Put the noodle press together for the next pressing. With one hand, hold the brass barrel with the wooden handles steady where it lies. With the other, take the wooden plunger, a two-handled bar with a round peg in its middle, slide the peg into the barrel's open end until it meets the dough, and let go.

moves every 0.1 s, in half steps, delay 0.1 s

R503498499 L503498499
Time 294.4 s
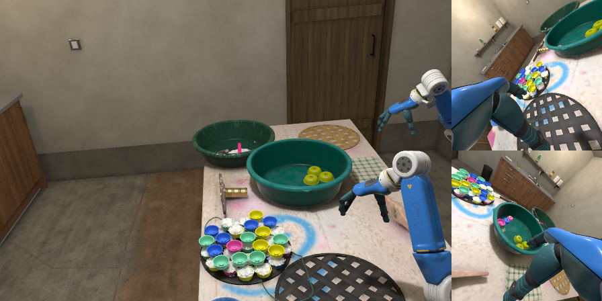C527 R655669603500600500412500547096t515488623i521606624m504606625e726682616 L591680489500600500588500453096t515512623i521394624m504394625e625694425

B500499500
B501496501
B501491503
R503498503 L503496503 B501486504
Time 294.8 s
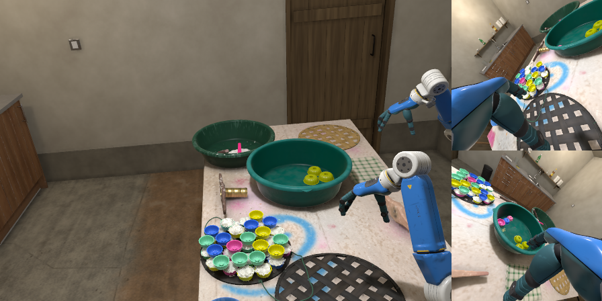C527 R654669603500600500412500547096t515488623i521606624m504606625e726682617 L591680489500600500588500453096t515512623i521394624m504394625e625694426

B502481505
B503477506
B503473508
B504469509
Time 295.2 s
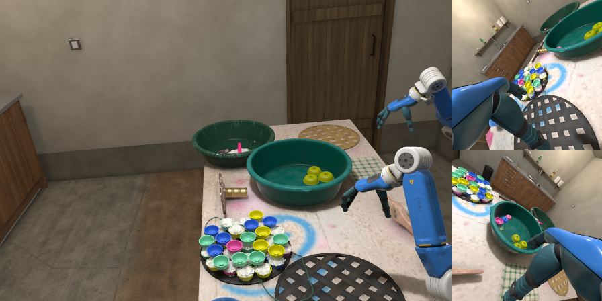C527 R656669610500600500411500546096t515488623i521606624m504606625e727682624 L594680495500600500589500454096t515512623i521394624m504394625e629694432

B505465510
B505462511
B505458512
B506453513
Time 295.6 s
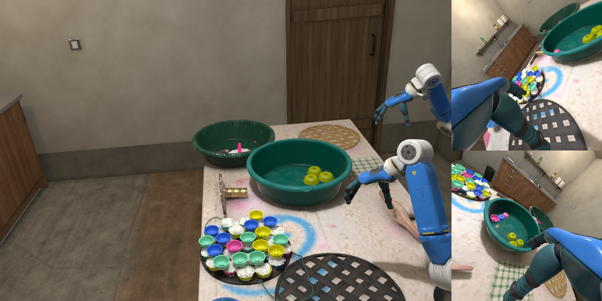C527 R657669622500600500410500543096t515488623i521606624m504606625e728682637 L599680506500600500590500457096t515512623i521394624m504394625e636694442

B506450514
B506448515
B507444516
B508442517
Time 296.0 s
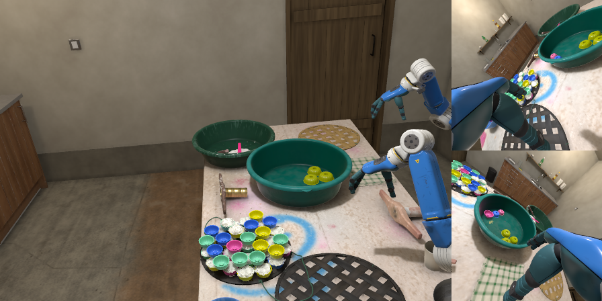C527 R660669642500600500408500538096t515488623i521606624m504606625e730682663 L608680522500600500592500462096t515512623i521394624m504394625e648694463

B508439518
B508436518
B508434518
B509431519
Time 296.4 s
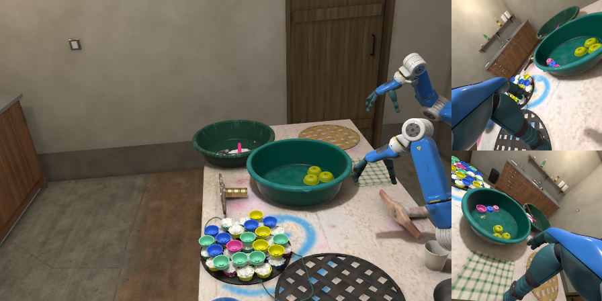C527 R660669663500600500406500533096t515488623i521606624m504606625e729682688 L615680541500600500594500467096t515512623i521394624m504394625e659694484

B509431520
B509430520
B510428521
B510428521
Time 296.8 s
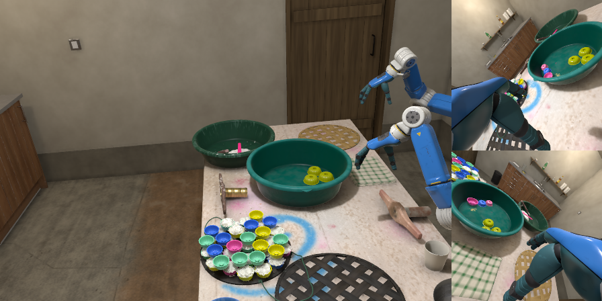C527 R660669684500600500404500528096t515488623i521606624m504606625e728682709 L622680560500600500596500472096t515512623i521394624m504394625e667694501

B510427521
B510426521
B509426521
B509428520
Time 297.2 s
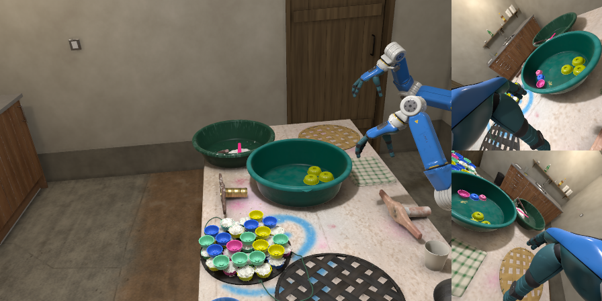C527 R658669708500600500402500521096t515488623i521606624m504606625e724682738 L628680582500600500598500479096t515512623i521394624m504394625e677694527

B510428520
B510428521
B509429520
B509430520
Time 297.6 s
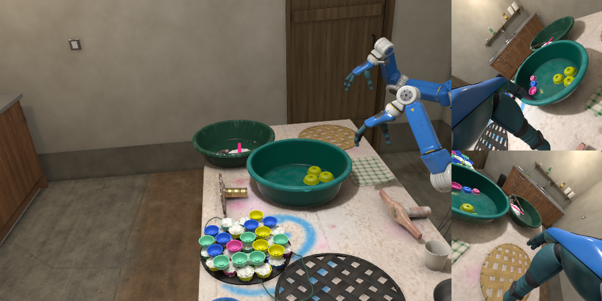C527 R655670733500600500401500515096t515488623i521606624m504606625e719682766 L633680605500600500599500485096t515512623i521394624m504394625e686694552

B509432520
B508434519
B508436518
B508438517
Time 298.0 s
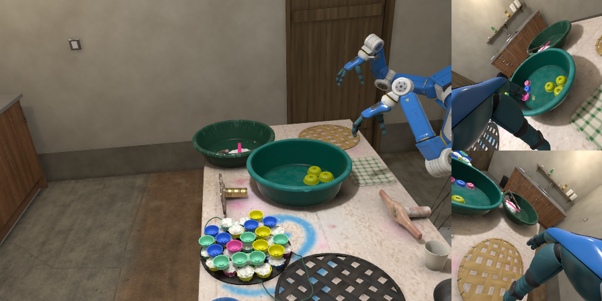C527 R651670755500600500400500509096t515488623i521606624m504606625e713682792 L637680626500600500600500491096t515512623i521394624m504394625e692694577

B508442516
B507445516
B507447515
B506452514
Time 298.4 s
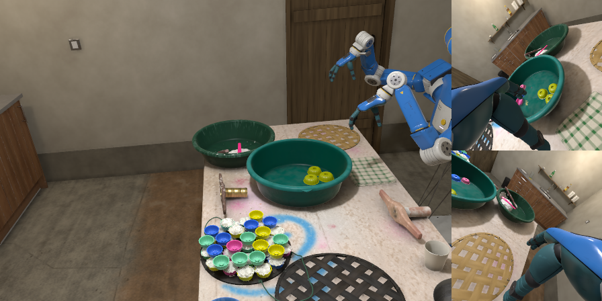C527 R646670775500600500400500504096t515488623i521606624m504606625e706682815 L638680645500600500600500496096t515512623i521394624m504394625e696694599

B506454513
B505457512
B505461511
B504465510
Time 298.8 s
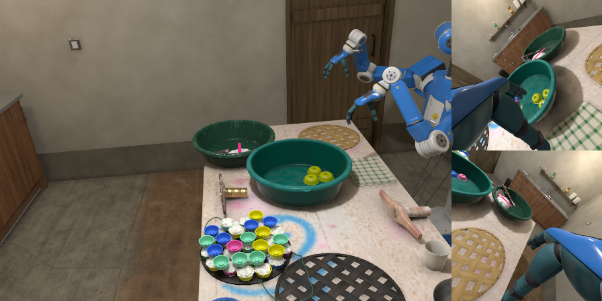C527 R642670789500600500400500500096t515488623i521606624m504606625e699682832 L639680659500600500600500500096t515512623i521394624m504394625e699694617

B504469509
B503474508
B502478506
B502482505
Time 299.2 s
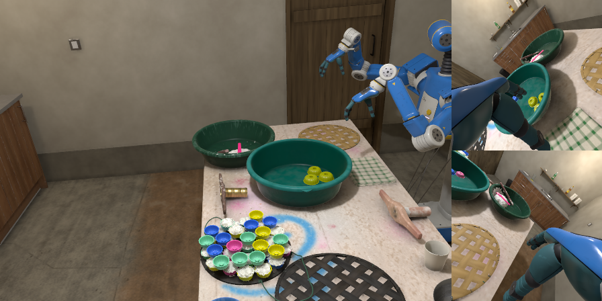C527 R639670799500600500400500498096t515488623i521606624m504606625e695682844 L639680669500600500600500502096t515512623i521394624m504394625e700694628

B502487504
B501491503
hold
B500498501
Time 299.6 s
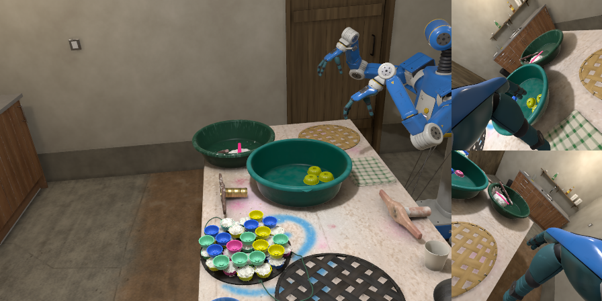C527 R637670802500600500400500497096t515488623i521606624m504606625e692682849 L639680672500600500600500504096t515512623i521394624m504394625e701694633

B500496502
B500492505
B500489508
B500485510
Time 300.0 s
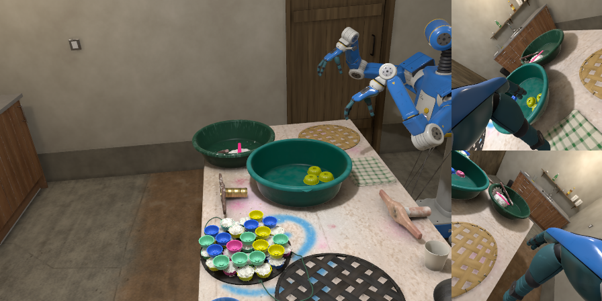C527 R637669802500600500400500495096t515488623i521606624m504606625e692682850 L640680672500600500600500505096t515512623i521394624m504394625e702694635

B500481512
B501478515
B501475518
B500471520
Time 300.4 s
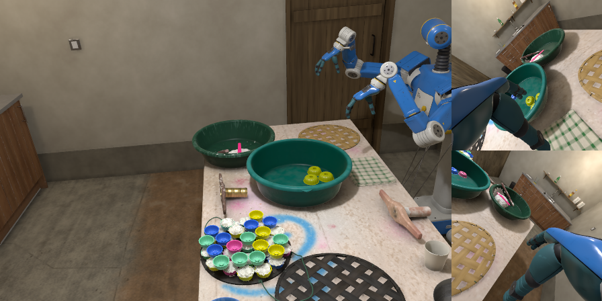C527 R634669805500600500400500491096t515488623i521606624m504606625e687682855 L643680675500600500600500509096t515512623i521394624m504394625e705694640

B500467522
B501464524
B501461526
B501457528
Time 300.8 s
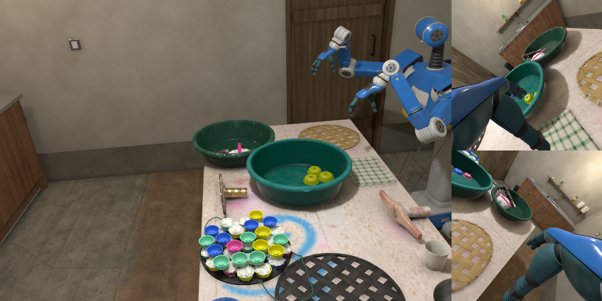C527 R629669810500600500401500484096t515488623i521606624m504606625e679682863 L647680681500600500599500516096t515512623i521394624m504394625e712694649

B501454531
B502451533
B502449535
B502446537
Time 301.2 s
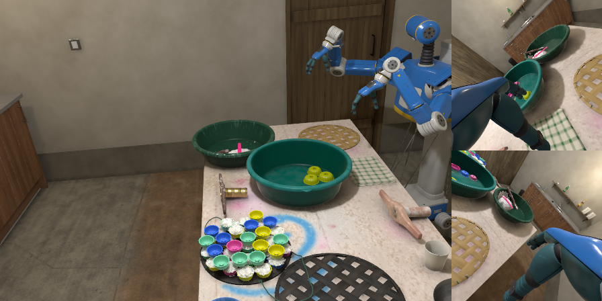C527 R620669816500600500404500474096t515488623i521606624m504606625e663682876 L652680690500600500596500527096t515512623i521394624m504394625e721694668

B502443538
B502440540
B502439541
B503436543
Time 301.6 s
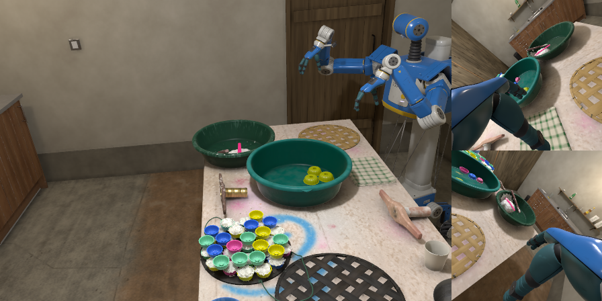C527 R612669821500600500407500464096t515488623i521606624m504606625e650682884 L657680700500600500593500537096t515512623i521394624m504394625e727694682

B503434545
B503434545
B503431547
B503429548
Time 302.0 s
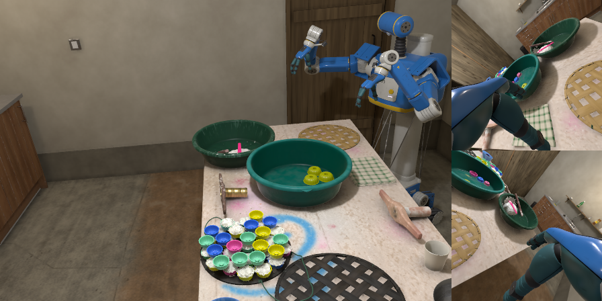C527 R600669827500600500413500451096t515488623i521606624m504606625e629682893 L661680712500600500587500549096t515512623i521394624m504394625e733694704

B503428548
B503428549
B503427549
B503426550
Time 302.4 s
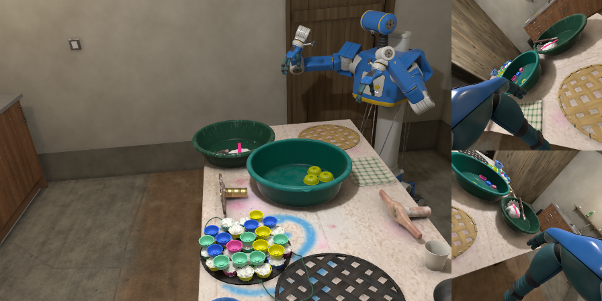C527 R584669831500600500422500437096t515488623i521606624m504606625e599682903 L664680729500600500578500563096t515512623i521394624m504394625e736694736

B504426550
B504426550
B503424551
B503424551
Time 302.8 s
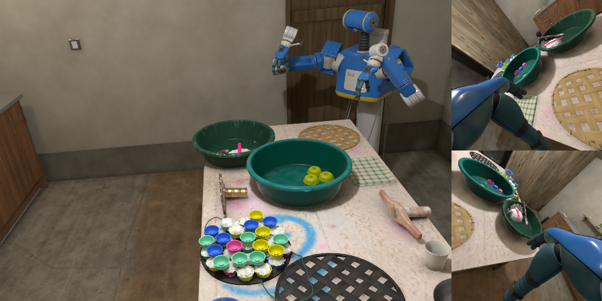C527 R571669833500600500432500427096t515488623i521606624m504606625e580682905 L664680742500600500568500573096t515512623i521394624m504394625e735694755

B504424551
B504427550
B503427550
B503426550
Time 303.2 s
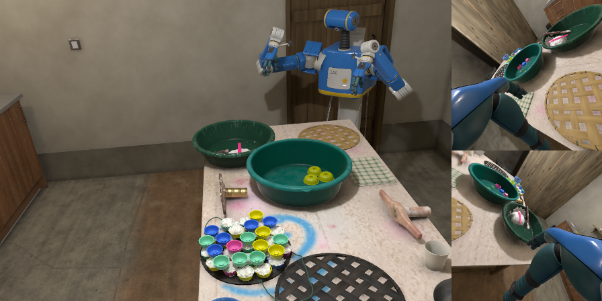C527 R554670832500600500445500416096t515488623i521606624m504606625e547682904 L661680759500600500555500584096t515512623i521394624m504394625e728694787

B503427549
B503430548
B503432546
B503432546
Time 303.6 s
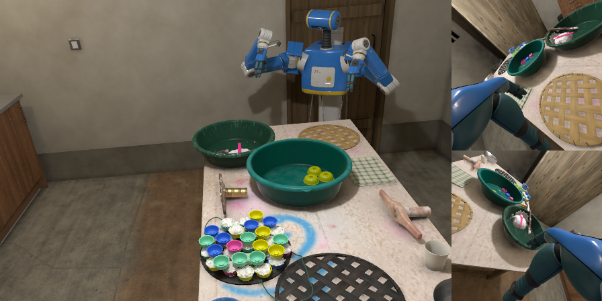C527 R541669830500600500457500410096t515488623i521606624m504606625e528682901 L658680771500600500543500590096t515512623i521394624m504394625e722694805

B503434545
B503435544
B502438542
B502439541
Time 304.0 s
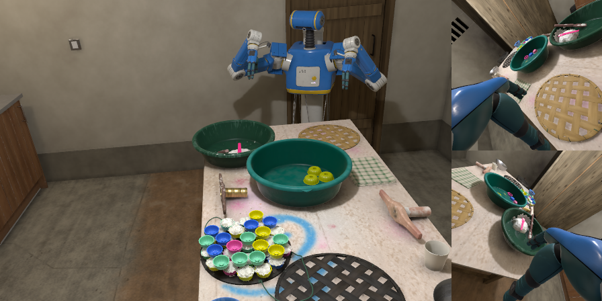C527 R529669825500600500469500405096t515488623i521606624m504606625e506682894 L652680783500600500530500595096t515512623i521394624m504394625e711694826

B502442539
B502445537
B502447535
B502450534
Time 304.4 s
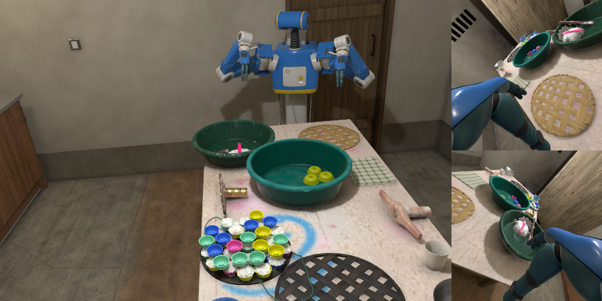C527 R519670820500600500481500402096t515488623i521606624m504606625e487682886 L646680793500600500519500598096t515512623i521394624m504394625e699694843

B502453532
B501457529
B501459528
B501462526
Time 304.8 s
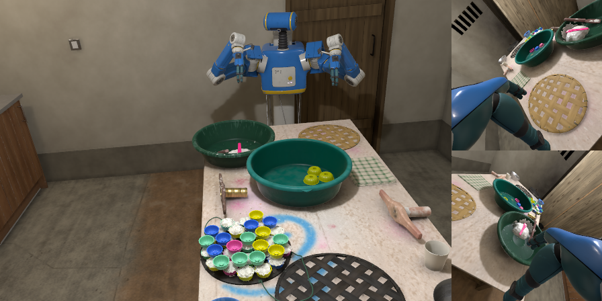C527 R511670815500600500490500400096t515488623i521606624m504606625e473682877 L640680800500600500509500600096t515512623i521394624m504394625e687694855

B501465523
B500469521
B500473519
B500476516
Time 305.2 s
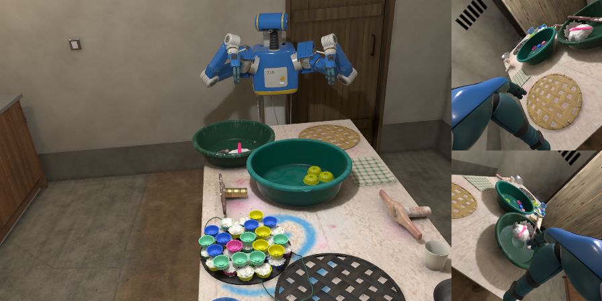C527 R505670811500600500498500400096t515488623i521606624m504606625e461682868 L635680806500600500502500600096t515512623i521394624m504394625e677694865

B501480513
B501484511
B500487509
B500490506
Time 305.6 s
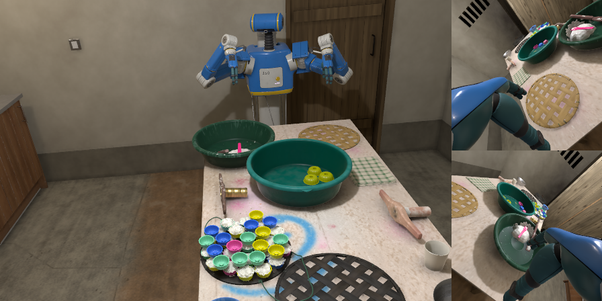C527 R502670808500600500502500400096t515488623i521606624m504606625e456682864 L632680808500600500498500600096t515512623i521394624m504394625e672694869

B500494504
hold
B500498502
B500495504
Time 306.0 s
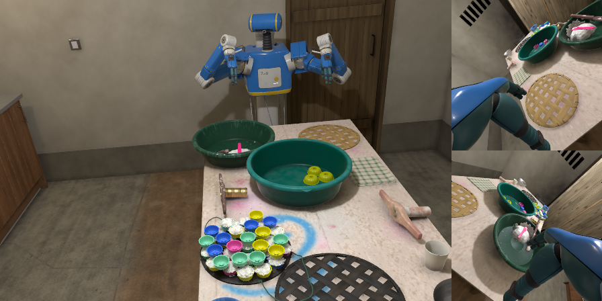C527 R502670808500600500503500400096t515488623i521606624m504606625e455682863 L632680809500600500497500600096t515512623i521394624m504394625e671694870

B500491506
B500487508
B500483511
B500479514
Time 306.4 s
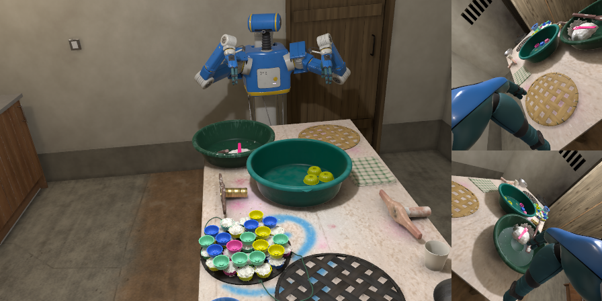C527 R502669806500600500505500400096t515488623i521606624m504606625e453682861 L632680810500600500495500600096t515512623i521394624m504394625e669694872

B500476516
B501472519
B501469521
B501466523
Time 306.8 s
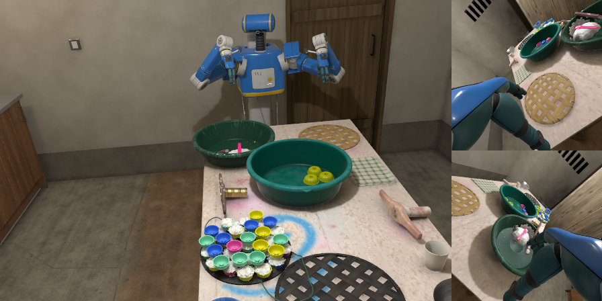C527 R497669802500600500511500401096t515488623i521606624m504606625e445682854 L626680814500600500489500599096t515512623i521394624m504394625e659694878

B501462526
B501459528
B501456530
B501453532
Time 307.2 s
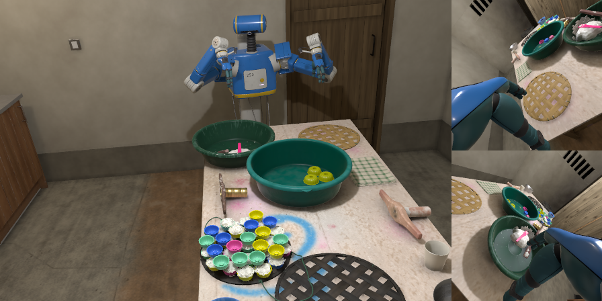C527 R493669797500600500518500402096t515488623i521606624m504606625e438682846 L621680818500600500482500598096t515512623i521394624m504394625e651694883

B501450534
B502447536
B502444538
B502442539
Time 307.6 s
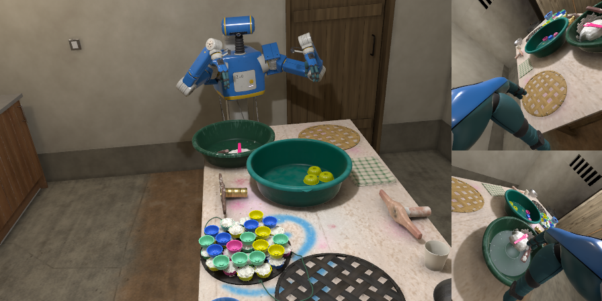C527 R486669788500600500530500405096t515488623i521606624m504606625e425682828 L611680824500600500470500595096t515512623i521394624m504394625e631694893

B502440541
B503438543
B503436543
B502434544
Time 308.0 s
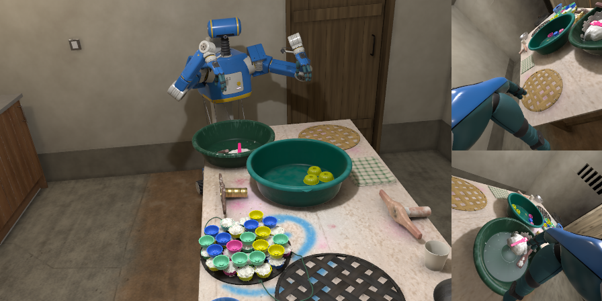C527 R480669777500600500542500409096t515488623i521606624m504606625e414682809 L599680829500600500458500591096t515512623i521394624m504394625e610694900

B503433546
B503432547
B503430547
B503427549
